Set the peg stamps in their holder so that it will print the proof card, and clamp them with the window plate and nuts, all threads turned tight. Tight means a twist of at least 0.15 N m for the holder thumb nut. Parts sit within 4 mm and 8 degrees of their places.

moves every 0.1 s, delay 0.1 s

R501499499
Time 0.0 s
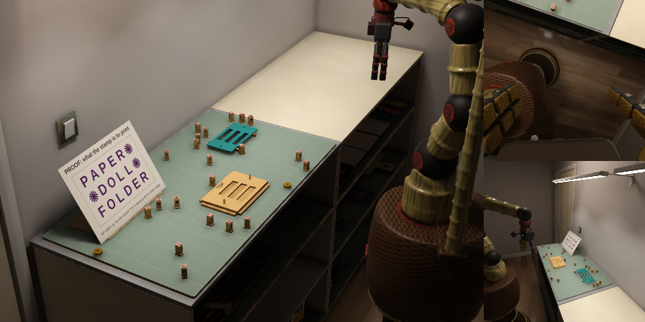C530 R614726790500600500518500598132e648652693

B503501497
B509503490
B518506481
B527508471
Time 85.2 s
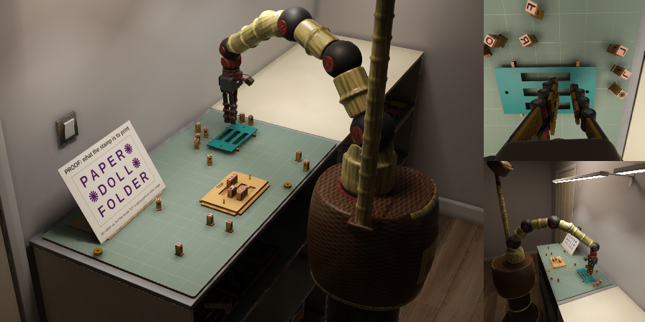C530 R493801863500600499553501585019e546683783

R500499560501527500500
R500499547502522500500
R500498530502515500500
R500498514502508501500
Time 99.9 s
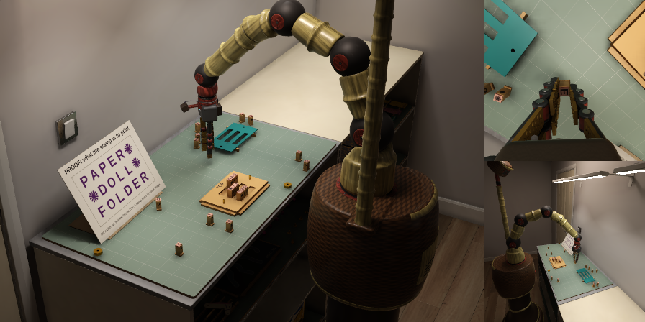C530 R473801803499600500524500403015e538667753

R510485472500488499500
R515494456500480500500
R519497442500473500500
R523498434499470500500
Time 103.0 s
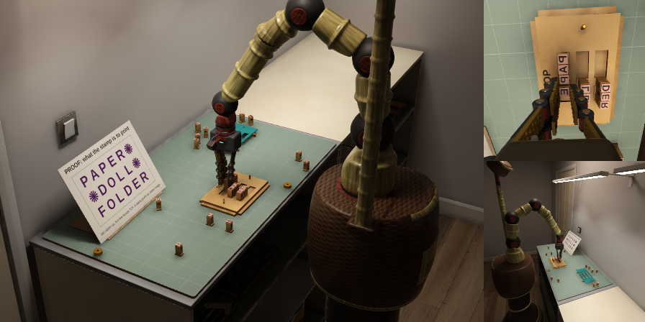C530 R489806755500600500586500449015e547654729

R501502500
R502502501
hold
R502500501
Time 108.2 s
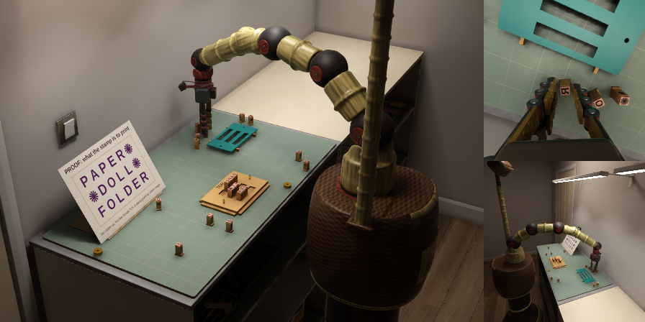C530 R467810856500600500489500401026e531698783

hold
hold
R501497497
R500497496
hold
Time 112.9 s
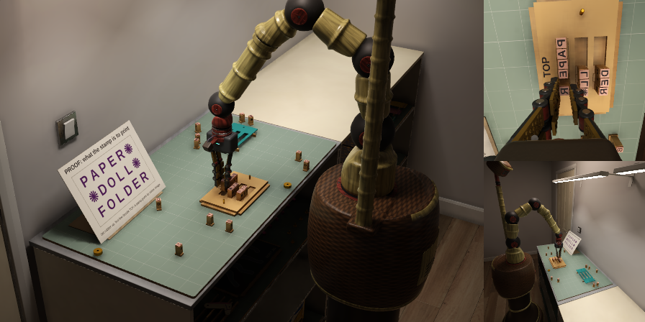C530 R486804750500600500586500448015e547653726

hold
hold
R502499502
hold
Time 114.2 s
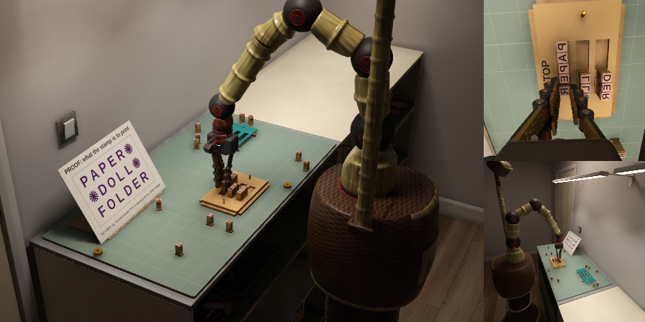C530 R487807751500600500586500448015e545654728

R501502501
R502501501
hold
hold
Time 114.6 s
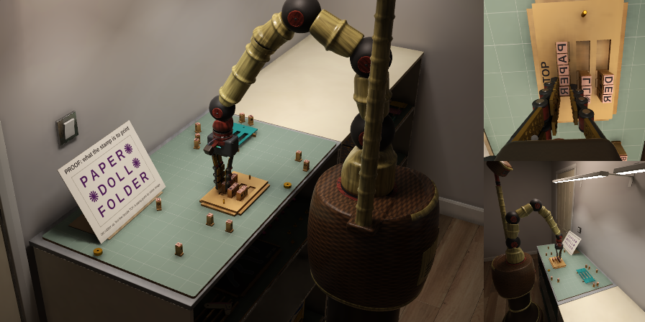C530 R487808751500600500586500448015e545655728

hold
hold
R501499501500500500510
R501499501500500500504
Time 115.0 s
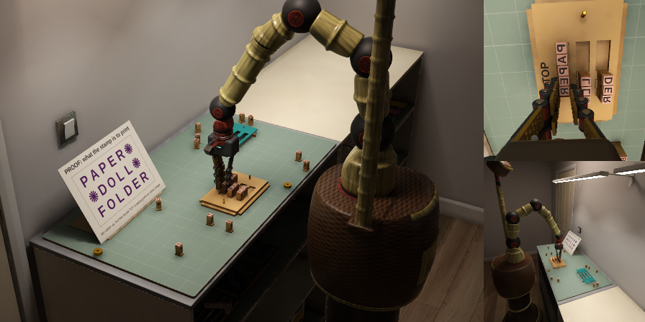C530 R487808751500600500586500448015e545655728

hold
hold
hold
hold
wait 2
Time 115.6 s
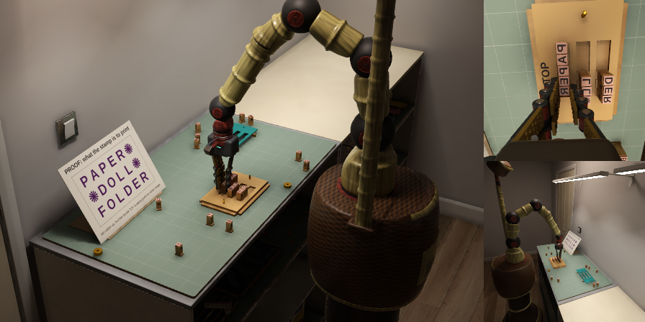C530 R487808751500600500586500448015e545655728

R502494500
R502487500
R501482501
R500481504
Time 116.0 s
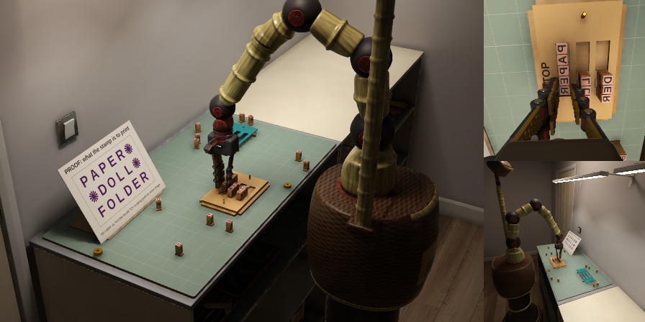C530 R487807751500600500586500448019e546654728

R496485515499498500500
R491492530499496500500
R486498546500495500500
R481500559500493500500
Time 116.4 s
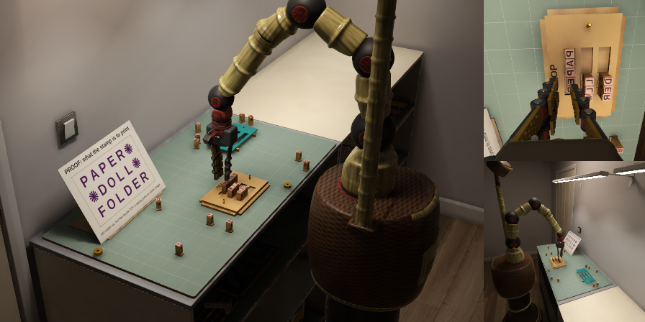C530 R485801757500600500587500451019e547653730

R479499567500492500500
R479498570500492500500
R480498569501492500500
R479498569501492501500
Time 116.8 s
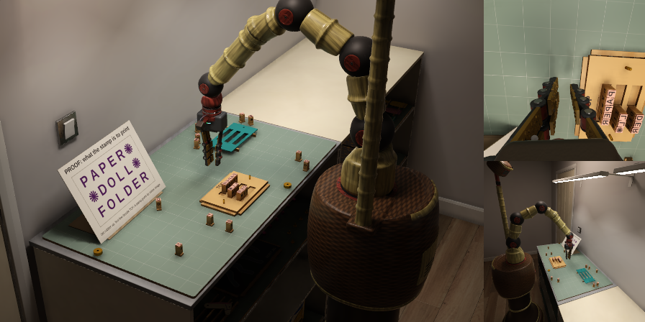C530 R477801783501600498591499460019e540660743

R478499569501492501500
R478499570501492501500
R479499566502492501500
R481499560502493501500
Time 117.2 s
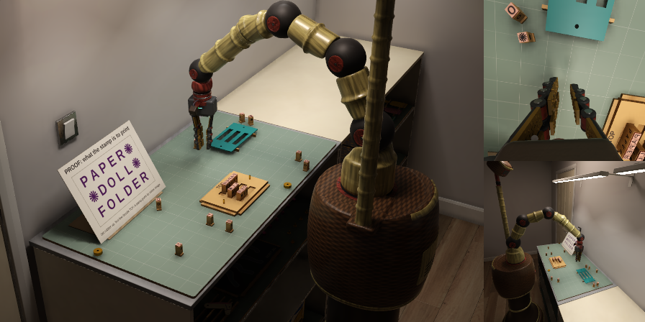C530 R468801811501600498595499470019e534671759

R486499546502494501500
R491498530
R495497514501498500500
R498497504501499500500
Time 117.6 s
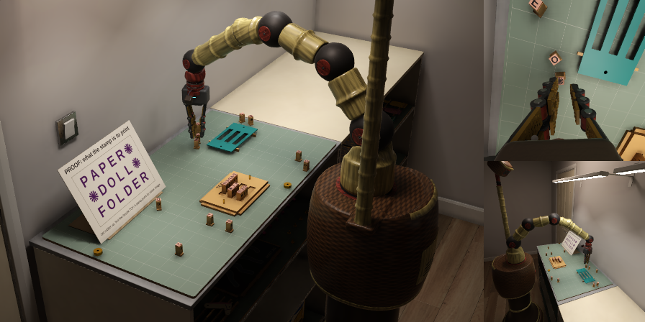C530 R461802831500600499598500478019e530682769

hold
hold
hold
hold
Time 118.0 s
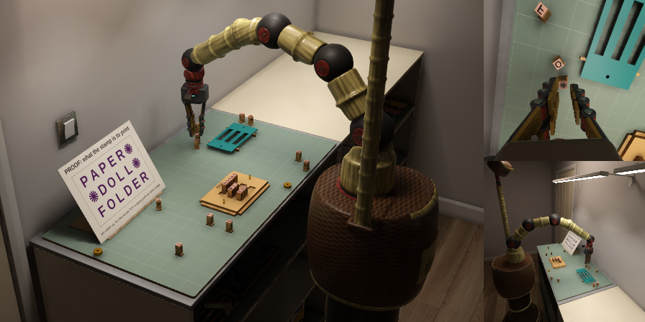C530 R461801832500600500598499479019e530683770

hold
R501498498
R501498497
hold
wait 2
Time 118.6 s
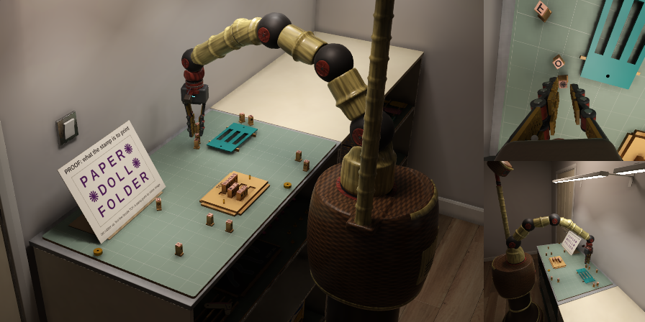C530 R461801832500600500598500479019e530683770

R499502499500500500507
R498506498
R499514498
R500519498
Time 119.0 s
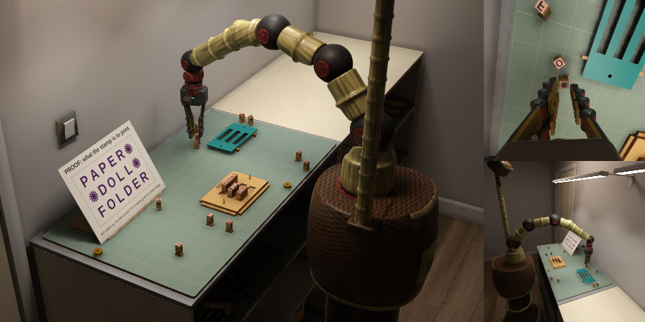C530 R460803832500600500598499479019e529684770

R501518498
R501510499
R501503499
R502500499
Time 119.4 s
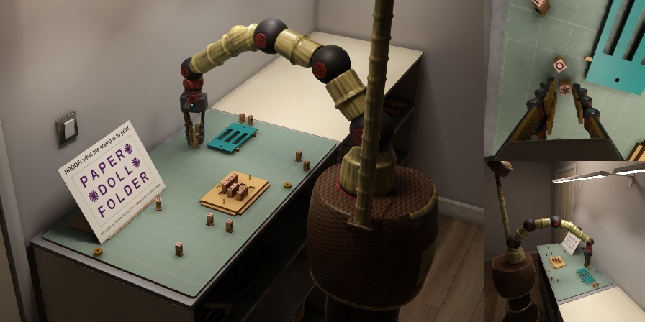C530 R460810832501600500598499479026e528688771

hold
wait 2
R501499499500500500484
hold
R501498499
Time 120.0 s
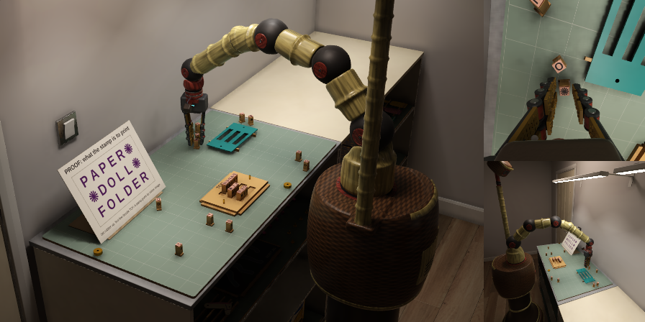C530 R460810832500600500598500479026e528688771

hold
hold
hold
hold
hold
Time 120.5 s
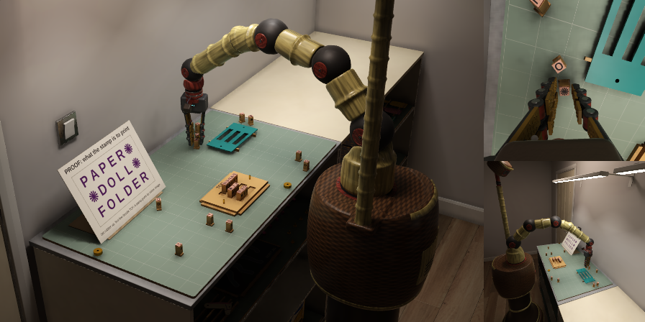C530 R460810832500600500598499479024e528688771

hold
hold
R501495499
R501489499500500501494
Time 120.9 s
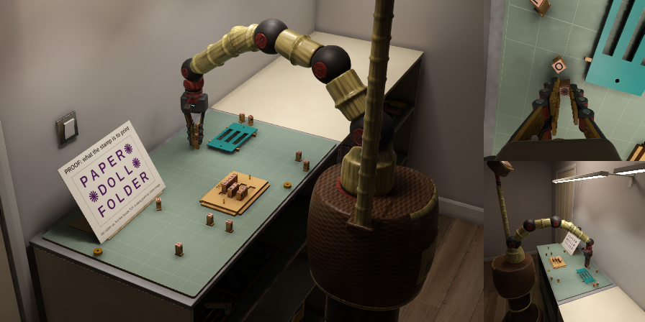C530 R460810832500600500598499479015e528688771

R500478499
R501466499
R502464495500501500500
R504472488500502499500
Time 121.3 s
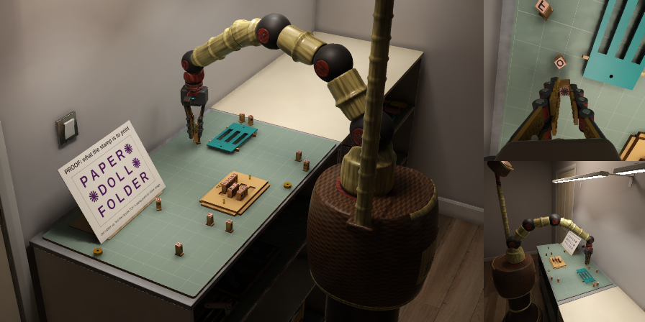C530 R460801832499600500598501479015e529684770

R507485475500503499500
R511492460500504500500
R516497446500505500500
R519497437500507500500
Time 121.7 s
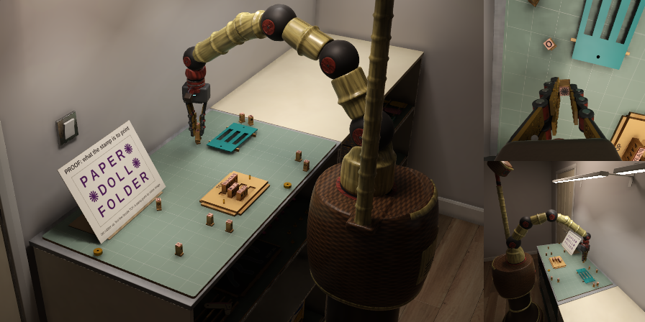C530 R463796820499600500597501474015e533675763

R520497433500507499500
R520497432499507499500
R520498433499507499500
R520499434499507500500
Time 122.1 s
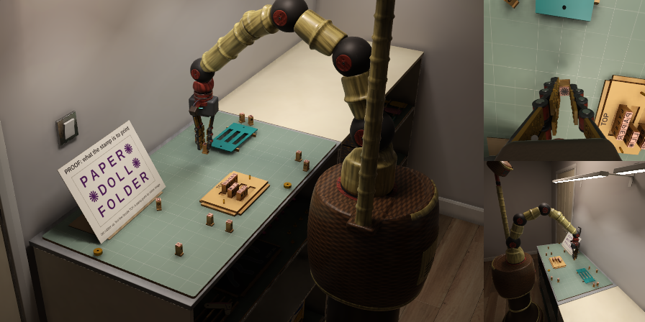C530 R471795793500600501594501465015e538662748

R520499434499507500500
R520498434499508500500
R520498436498507499500
R519498439498507499500
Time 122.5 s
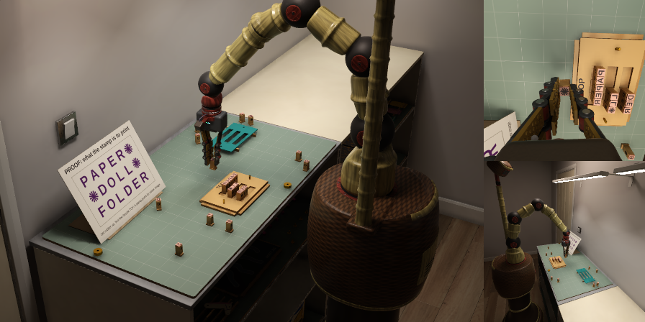C530 R478795766499600501589501455015e545654734

R515499450499506500500
R512501465499504500500
R508507480
R503516492
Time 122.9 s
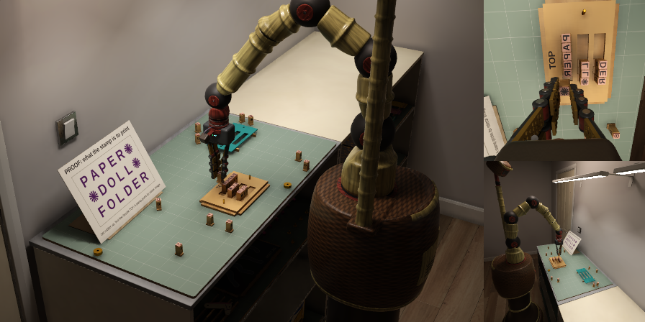C530 R484796749500600501586501449015e550649724

R501520499
R501517501
R502509500
hold
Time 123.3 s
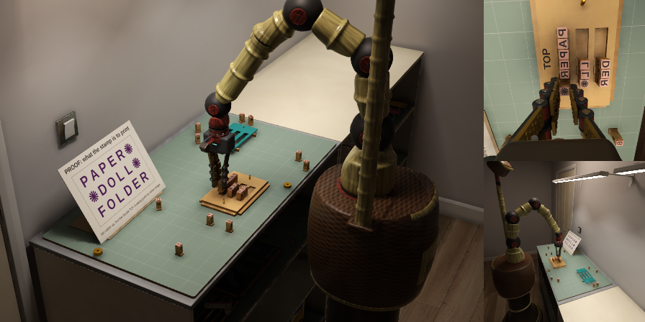C530 R484804747500600500586500449015e546653725

hold
R502498500500501500500
hold
hold
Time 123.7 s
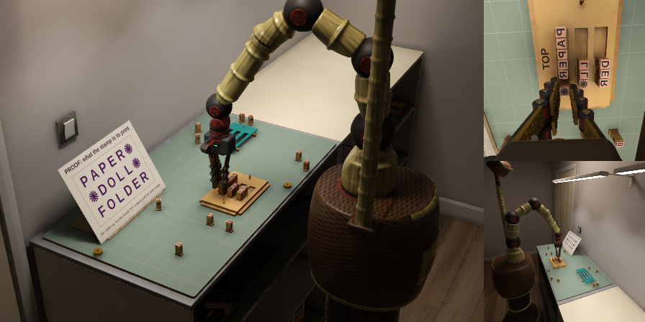C530 R484804746500600500586500449015e546653725

hold
hold
R502498501
R502498502
hold
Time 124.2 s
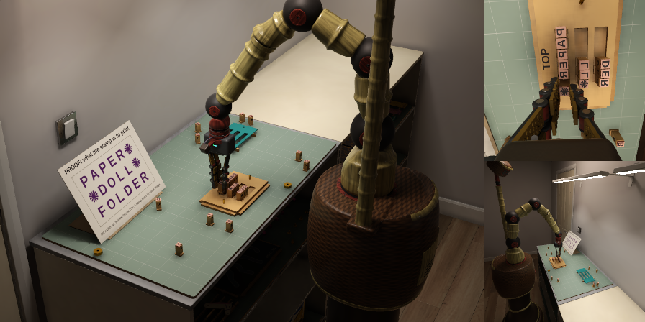C530 R484804746500600500585500448015e545653725

hold
hold
R502501501
R503503502
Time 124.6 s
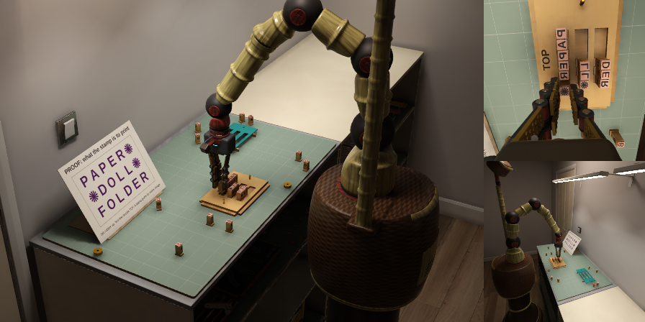C530 R484804747500600500585500448015e545653725

R504504502
R503503502
R502503501
R501503500
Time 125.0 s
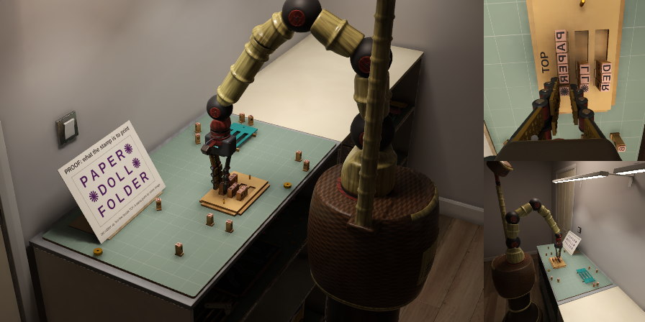C530 R485806748500600500585500448015e545654726

R501503500
R502502500
R502501501
hold
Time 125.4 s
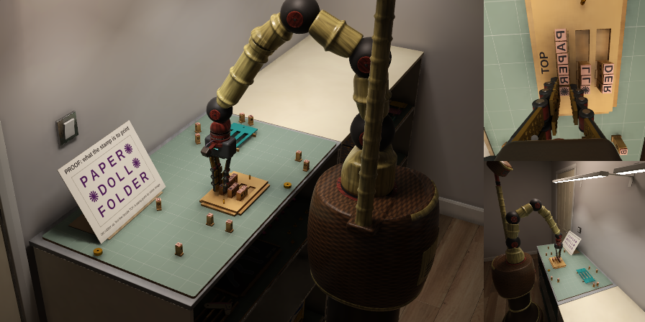C530 R485808747500600500586500448015e544655726

hold
hold
R501499500500499500510
R501499500500499500504
hold
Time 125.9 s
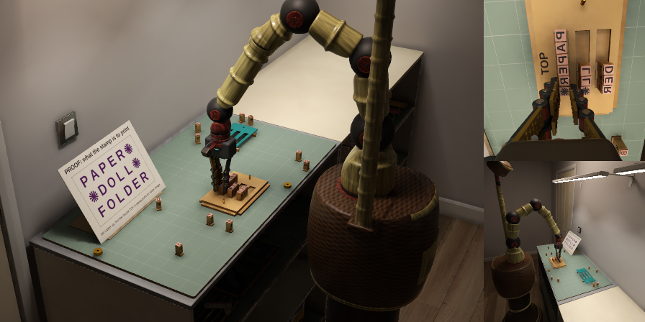C530 R485808748500600500586500448015e544655727

hold
R502494500
R502488500
R501482502500499501500
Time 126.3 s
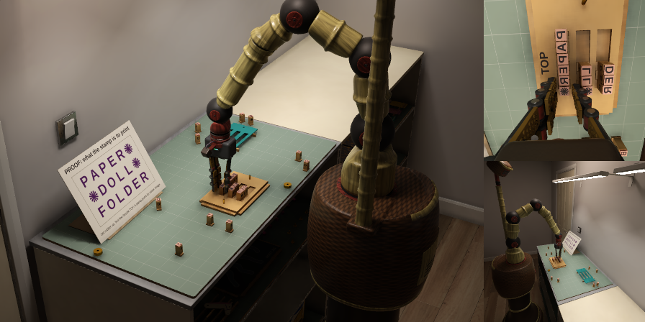C530 R485808748500600500586500449023e544655726

R500482505500497500500
R498485515500490500500
R494492530500479500500
R490498546499467500500
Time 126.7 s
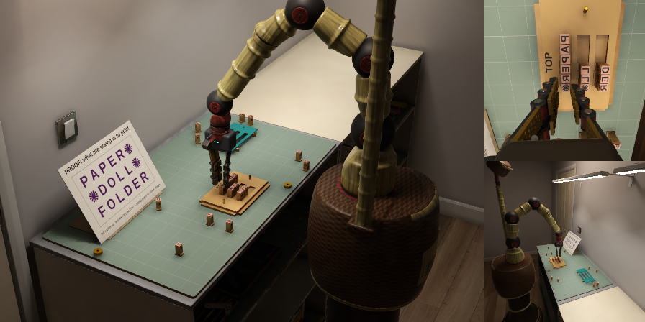C530 R485802750500600500589500454019e547652726

R486500560499457500500
R484499567500450500500
R484498570501448501500
R485498569501447501500
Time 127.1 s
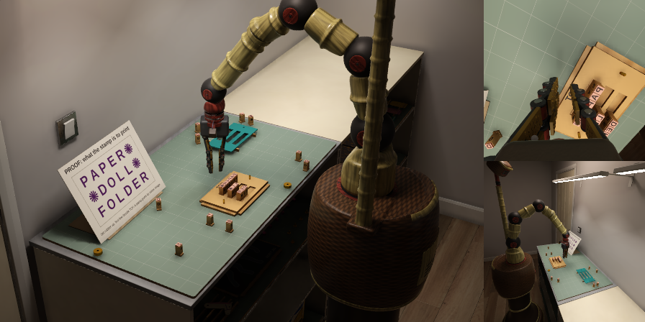C530 R480801768500600499600500499019e542657738

R485498569501447501500
R484499570501447500500
R484499570501448500500
R484499570501448501500
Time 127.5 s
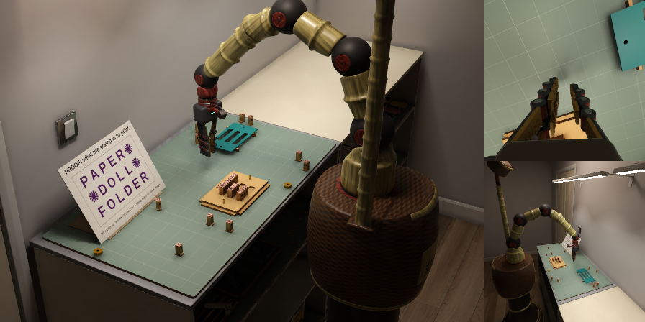C530 R472801800500600499568501573019e537666753

R484499569501448501500
R485499566501450501500
R486499559501454501500
R489499546501464501500
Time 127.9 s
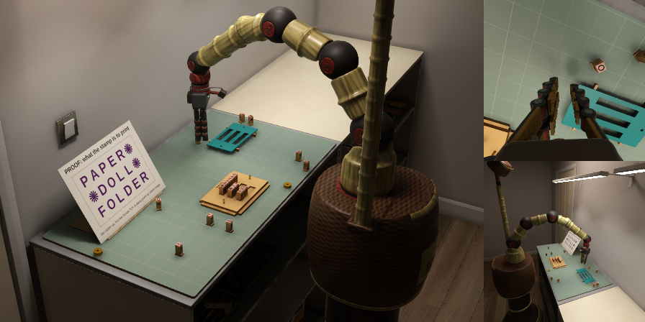C530 R466801829501600499504501600019e532679768

R493498529501477501500
R497497513502488501500
R499497503
hold
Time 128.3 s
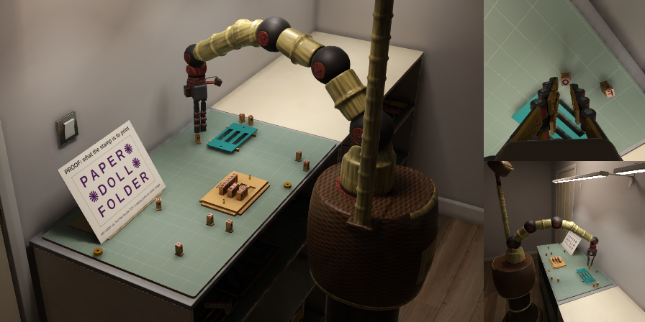C530 R462802843501600499467501594019e530688776

hold
R500499499500500500500
hold
hold
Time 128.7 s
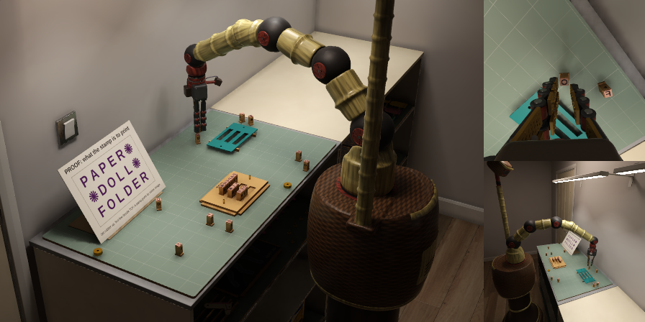C530 R462801843500600500466500594019e530688776

hold
hold
R501497497
R500497496
